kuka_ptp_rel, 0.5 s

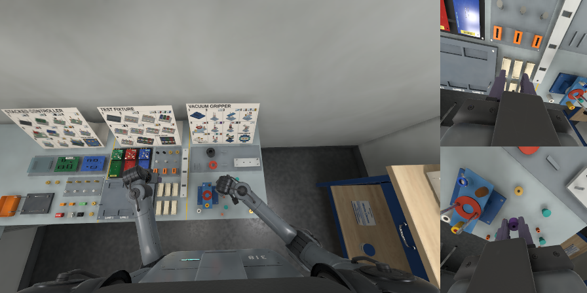R joints -7 11 -43 96 -24 -83 23, 254 -24 104, 1 0 -100, 71 -70 1, 22. L joints -18 -7 20 111 2 -91 -23, 299 348 157, 0 0 -100, 1 -100 0, 34. Torso joints 726. Base. Camera 212 -2 980, 31 -1 -95, -3 -100 0

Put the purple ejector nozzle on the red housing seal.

R: PTP_REL {A1 -0.17, A2 -7.17, A3 -4.40, A4 5.37, A5 -7.53, A6 -11.67, A7 -8.99}
R: GRIP(10.6)
